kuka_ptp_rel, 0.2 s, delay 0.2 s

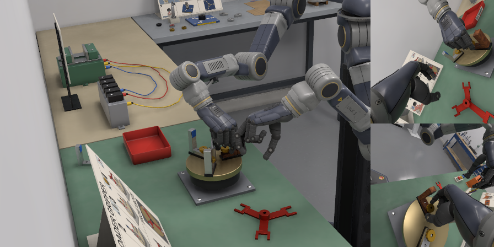R joints -35 66 10 33 28 -100 -90, 481 171 960, 0 0 -100, -58 82 0, 16, tips 14 25 124, 16 68 126, 6 44 71, -10 41 64, -22 40 57. L joints 74 36 -43 112 56 -86 -39, 471 361 1042, 33 13 -93, -83 51 -23, 42, tips 15 -18 125, 24 -76 125, 6 -75 125, -10 -40 66, -21 -39 59. Torso joints 622. Base. Camera 921 1373 1673, -24 -87 -44, -95 30 -8

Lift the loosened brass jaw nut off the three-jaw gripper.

R: PTP_REL {A1 -0.05, A2 0.00, A3 0.01, A4 0.30, A5 0.02, A6 -0.24, A7 0.18}
R: GRIP(9.0)
R: SET_thumb({thumb_x 0.3, thumb_y 6.2, thumb_z 0.4})
R: SET_index({index_x 0.2, index_y -5.4, index_z 0.0})
R: SET_middle({middle_x 0.0, middle_y -0.6, middle_z 1.8})
R: SET_ring({ring_x 0.1, ring_y -0.3, ring_z 1.1})
R: SET_little({little_x 0.8, little_y -1.0, little_z 0.9})
L: GRIP(42.2)
